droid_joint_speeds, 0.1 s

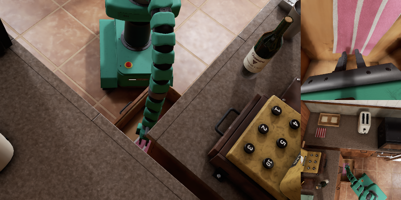R joints -13 36 5 15 34 -4 -13, 662 2 169, 42 -14 -90, 32 95 0, 26. Torso joints 56. Camera 1171 -200 1874, -41 14 -90, 8 99 12

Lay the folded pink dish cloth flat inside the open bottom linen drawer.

[-0.03, 0.03, 0.01, -0.02, 0.02, 0.01, 0.00, 0.77, 0.000]
